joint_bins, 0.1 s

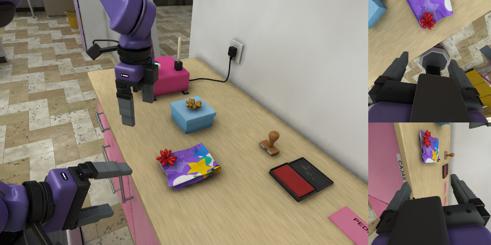R joints 79 46 81 105 59 17 101, 566 -11 123, 48 74 -47, 26 40 88, 94. L joints 141 15 25 94 -14 -67 49, 532 173 194, 1 0 -100, 0 -100 0, 94. Torso joints 790. Camera 759 -252 517, -20 77 -60, 95 30 7

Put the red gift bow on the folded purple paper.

128 128 128 128 127 128 128 254 128 128 128 128 128 128 128 255 128
